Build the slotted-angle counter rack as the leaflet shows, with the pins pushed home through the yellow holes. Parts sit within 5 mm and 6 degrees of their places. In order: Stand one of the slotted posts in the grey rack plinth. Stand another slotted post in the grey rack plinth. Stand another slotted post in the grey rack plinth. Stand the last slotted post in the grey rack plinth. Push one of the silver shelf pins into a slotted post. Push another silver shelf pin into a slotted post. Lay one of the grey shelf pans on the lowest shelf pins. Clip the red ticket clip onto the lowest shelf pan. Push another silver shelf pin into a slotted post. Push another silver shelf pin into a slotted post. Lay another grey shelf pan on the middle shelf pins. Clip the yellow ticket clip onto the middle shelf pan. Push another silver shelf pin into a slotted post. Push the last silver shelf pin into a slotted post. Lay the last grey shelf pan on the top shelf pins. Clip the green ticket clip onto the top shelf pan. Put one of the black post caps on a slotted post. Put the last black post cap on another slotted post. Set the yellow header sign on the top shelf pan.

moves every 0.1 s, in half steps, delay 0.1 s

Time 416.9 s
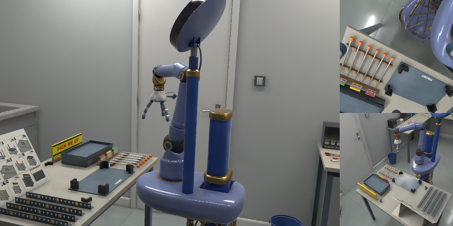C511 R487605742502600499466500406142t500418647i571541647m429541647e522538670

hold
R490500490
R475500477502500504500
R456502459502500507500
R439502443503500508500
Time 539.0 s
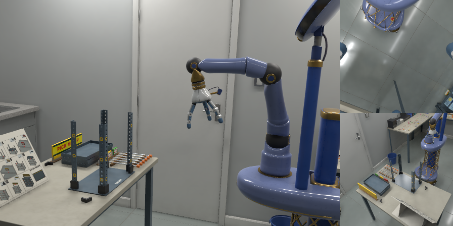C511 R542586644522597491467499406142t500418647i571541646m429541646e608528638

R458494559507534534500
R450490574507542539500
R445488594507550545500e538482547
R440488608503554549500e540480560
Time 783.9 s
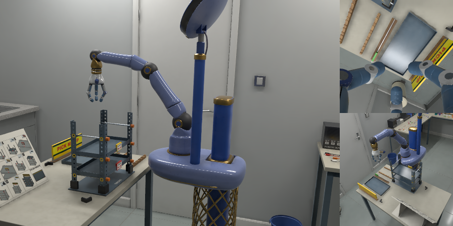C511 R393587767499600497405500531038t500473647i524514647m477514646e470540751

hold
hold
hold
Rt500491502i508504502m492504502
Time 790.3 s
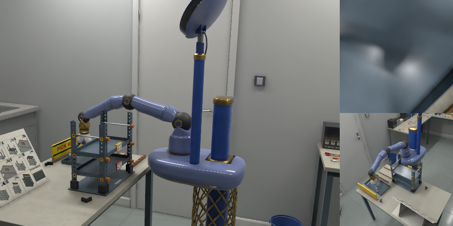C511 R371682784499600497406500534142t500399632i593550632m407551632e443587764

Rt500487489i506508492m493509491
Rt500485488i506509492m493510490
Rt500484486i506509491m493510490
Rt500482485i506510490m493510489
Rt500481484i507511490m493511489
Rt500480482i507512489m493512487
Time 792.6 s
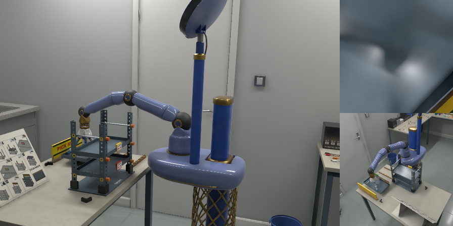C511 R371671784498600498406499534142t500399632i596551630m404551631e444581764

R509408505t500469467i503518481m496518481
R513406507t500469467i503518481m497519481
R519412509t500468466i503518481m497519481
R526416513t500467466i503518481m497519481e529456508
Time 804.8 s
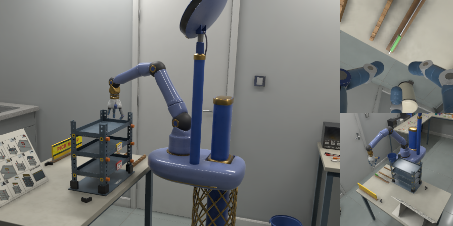C511 R415634801499600497405500531040t500472647i524514647m476514647e479541766

R500596497
R500592497
R500576500
R501554501
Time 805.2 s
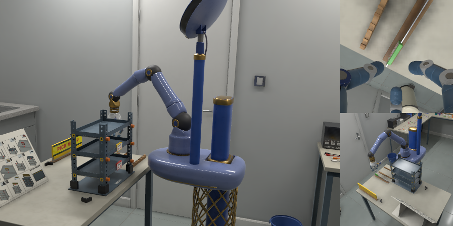C511 R414655801499600497405500531040t500472647i524514647m476514647e473547770

R501528499
hold
hold
hold
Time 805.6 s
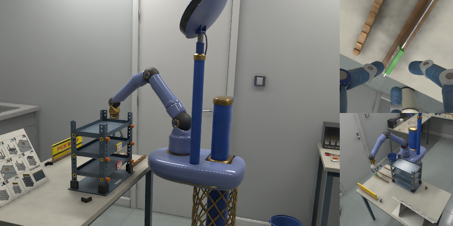C511 R414660801499600497405500531040t500472647i524514647m476514647e472548771

hold
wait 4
R500504500
R500512500
R500520503
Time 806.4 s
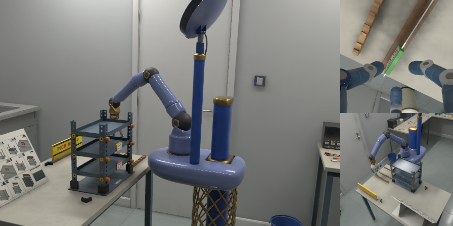C511 R414661801499600497405499531040t500472647i524514647m476514647e472548771

R500524503
R500526500
R500528500
R500528500
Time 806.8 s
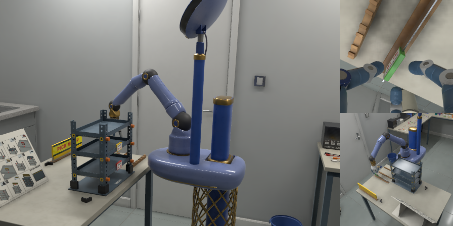C511 R414667801499600497405499531040t500472647i524514647m476514647e470551773

R500526500
R500520500
R500514500
hold
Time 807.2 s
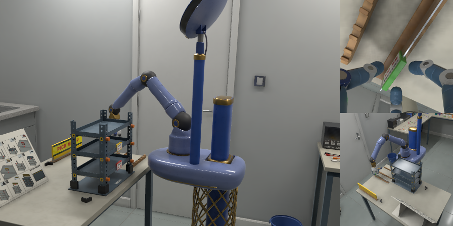C511 R414672801499600497405499531040t500472647i524514647m476514647e468554774

R500502500
hold
hold
Rt500503500i497499500m503499500
Rt500505500i496497500m505498500
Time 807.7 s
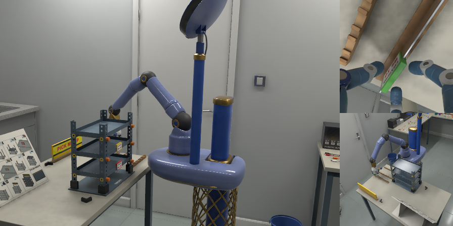C511 R414672801499600497405499531039t500472647i524514647m476514647e468554774

Ri496497500
Rt500505500i496497500m504497500
Rt500505500i495498500m504497500
Rt500505500i495498500m504497500
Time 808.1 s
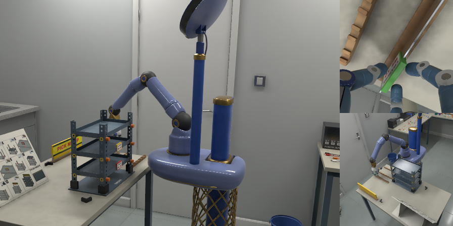C511 R414672801499600497405499531027t500479647i519511647m481511647e468554774

Rt500505500i495498500m505497500
Rt500505500i495497500m505497500
Rt500505500i495497500m505497500
Rt500505500i495497500m505497500
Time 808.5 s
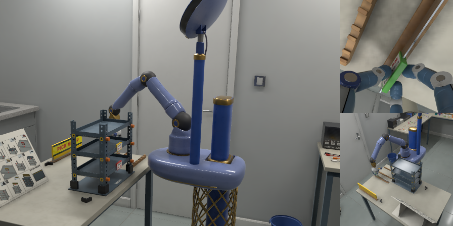C511 R414672801499600497405499531015t500484647i514508647m486508647e468554774

Rt500500499i495497500m505497500
Rt500499499i495496499m500500499
Ri494496499
Ri494496499
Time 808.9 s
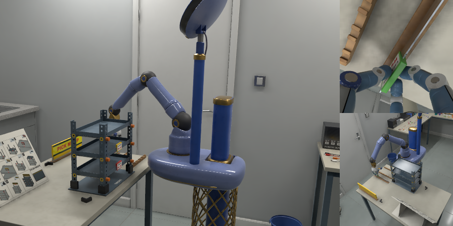C511 R414672801499600497405499531011t500483647i509506647m488507647e468554774

hold
Rt500506498i492494495m507495497
Rt500518491i479487483m522487486
Rt500528483i469481469m532481473
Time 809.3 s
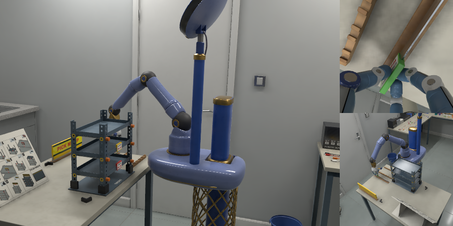C511 R414672801499600497405499531005t500484646i504505646m492505645e468554774

R500494500t500529480i469480467m531482471
R500488500t500529480i469480467
R500480500
R500476500t500528482
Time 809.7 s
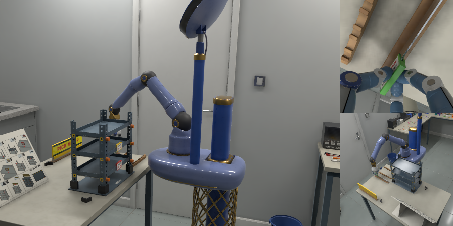C511 R414670801499600498405499531002t500486645i503505645m493505644e469553773

R500474500
R500474500
R500478500
R500486500
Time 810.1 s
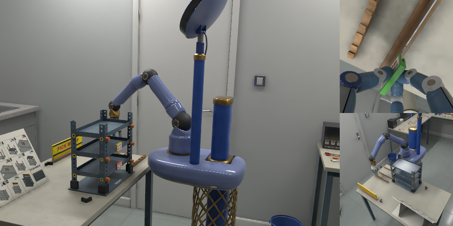C511 R414664801498600498405499531002t500486645i503505645m493505644e471550772

R500492500
hold
hold
hold
R500478500
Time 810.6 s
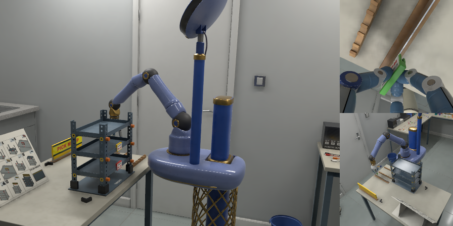C511 R414663801498600497405499531002t500486645i503505645m493505644e471550772

R501452499
R501426499
R500408500
R503400500
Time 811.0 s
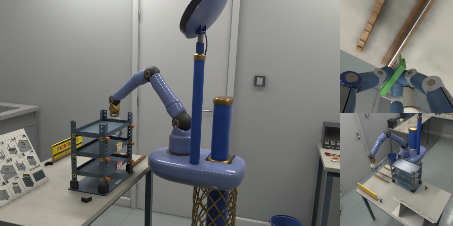C511 R414651801498600498405499531002t500486645i503505645m493505644e476543768

R504400501
R504398501
R501398501
R500400500
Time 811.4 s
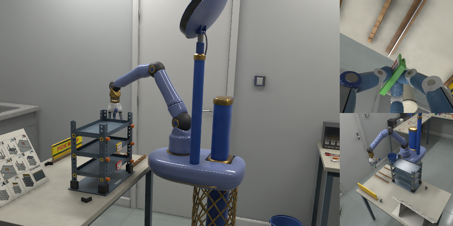C511 R415632801498600498405499531002t500486645i503505645m493505644e481538764

R500400500
R501400496
R504402487
R506404476
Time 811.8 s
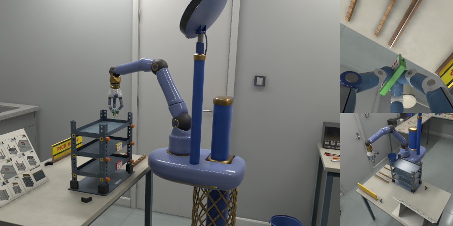C511 R415609801498600498405499531002t500486645i503505645m493505644e484535760

R506406467
R506408459
R504414449
R503438432
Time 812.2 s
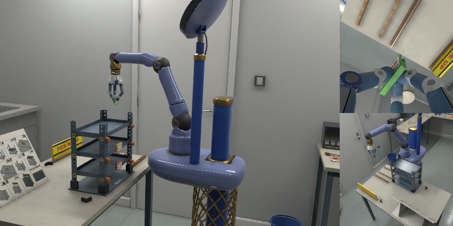C511 R417588794498600498405499531002t500486645i503505645m493505644e487532755

R501462414
R500482404
R498494400500498497500
R498500400
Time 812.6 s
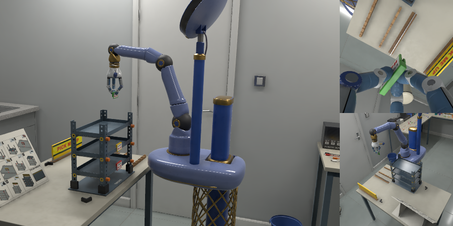C511 R417578773498600498405499531002t500487645i503505645m493505644e493528745

R497502401
R497500401
R495498400499498501500
R497498398
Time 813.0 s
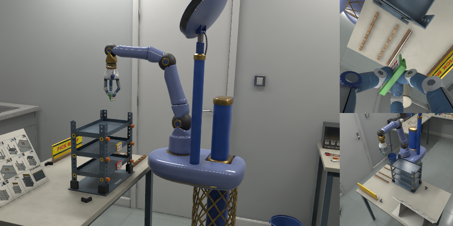C511 R417578751499600499405500530002t500487645i503505645m493505644e496526739

R498500397499498499500
R501500397
R505502398
R516504400
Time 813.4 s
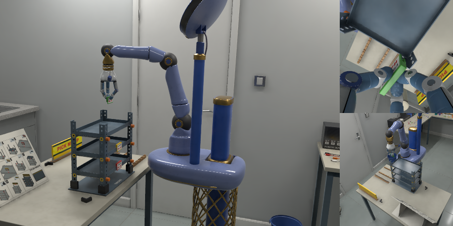C511 R417579731500600499404500528002t500487645i503505645m493505644e497525735

R527506404
R535510407
R539512408
R541518412
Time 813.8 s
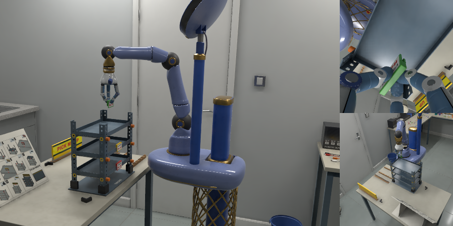C511 R424581707499600499404500528002t500487645i503505645m493505644e501524730

R543526419
R546546433500498500500
R545562449
R532560469
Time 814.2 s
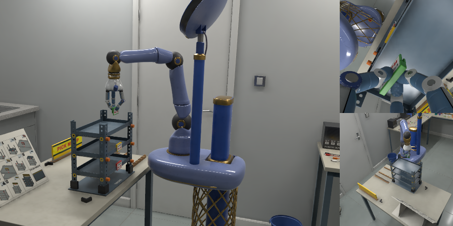C511 R434589690499600499404500528002t500487645i503505645m493505644e506523727

R516548485
R505526494497500500500
R501506499
hold
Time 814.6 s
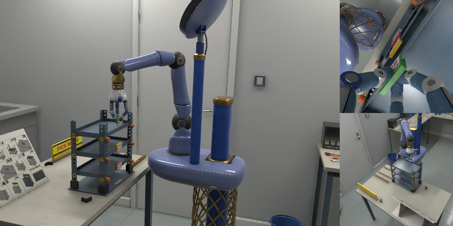C511 R437598687499600498404500528002t500487645i503505645m493505644e507523727

hold
R499504501500498500500
R499510501501498501500
R499514501
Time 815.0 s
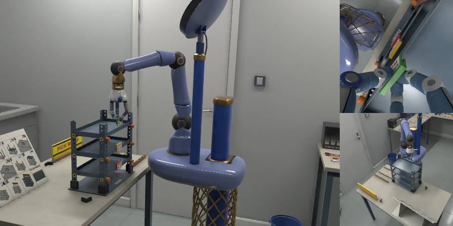C511 R437598687499600498404500527002t500487645i503505645m493505644e507523727

R500514500
R500512500
R497510500
hold
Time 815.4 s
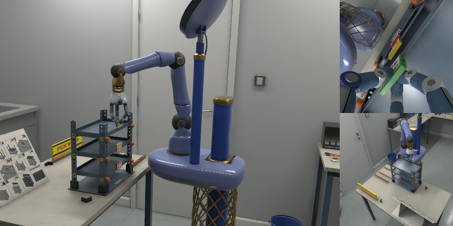C511 R437601687499600499404499527002t500487645i503505645m493505644e506523727

R497502500
R499500501
R497500503
hold
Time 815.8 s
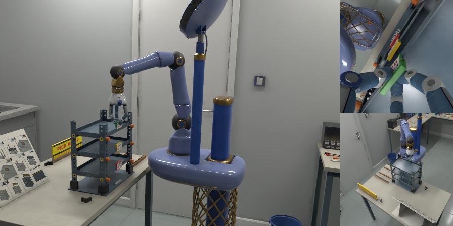C511 R436602687499600499404499527002t500487645i503505645m493505644e506523727

hold
hold
R500502500499498501500
R500504500
